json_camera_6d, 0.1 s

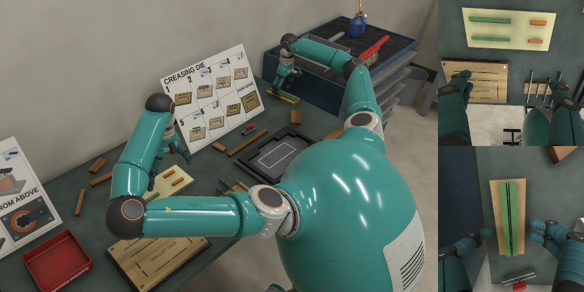R 290 -251 1628, 1 75 66, -68 49 -55, 60, tips 0 -39 138, 12 38 139, -12 38 139. L -148 77 1059, 1 75 66, 74 -45 51, 126, tips 0 75 145, 12 -74 147, -12 -74 147. Base. Camera 921, -1 -75 -66
{"right": {"position": [0.290, -0.251, 1.628], "rotation": [0.732, 0.444, -0.516, -0.681, 0.489, -0.545], "gripper": 0.060, "thumb": [0.000, -0.039, 0.138], "index": [0.012, 0.038, 0.139], "middle": [-0.012, 0.038, 0.139]}, "left": {"position": [-0.148, 0.077, 1.059], "rotation": [-0.676, -0.481, 0.557, 0.736, -0.448, 0.507], "gripper": 0.126, "thumb": [0.000, 0.075, 0.145], "index": [0.012, -0.074, 0.147], "middle": [-0.012, -0.074, 0.147]}, "base": [0.000, 0.000, 0.000]}

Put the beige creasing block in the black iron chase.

{"right": {"position": [0.290, -0.244, 1.634], "rotation": [0.732, 0.444, -0.516, -0.681, 0.489, -0.545], "gripper": 0.061, "thumb": [0.000, -0.040, 0.138], "index": [0.012, 0.038, 0.139], "middle": [-0.012, 0.038, 0.139]}, "left": {"position": [-0.148, 0.077, 1.059], "rotation": [-0.676, -0.481, 0.557, 0.736, -0.448, 0.507], "gripper": 0.126, "thumb": [0.000, 0.075, 0.145], "index": [0.012, -0.074, 0.147], "middle": [-0.012, -0.074, 0.147]}, "base": [0.000, 0.000, 0.000]}
